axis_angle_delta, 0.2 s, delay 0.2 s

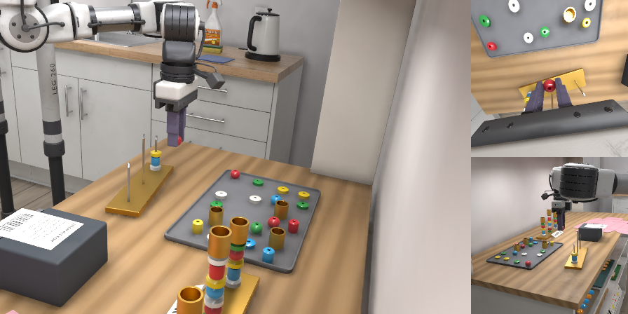R 638 63 139, 0 1 -100, 29 -96 0, 23. Base. Camera 1141 -587 436, -45 81 -37, 85 52 9

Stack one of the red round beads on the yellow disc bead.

position: -7.8 4.8 2.1; rotation: 0.01 0.16 0.99 3.7; gripper: 2.0
base: 0.0 0.0 0.0
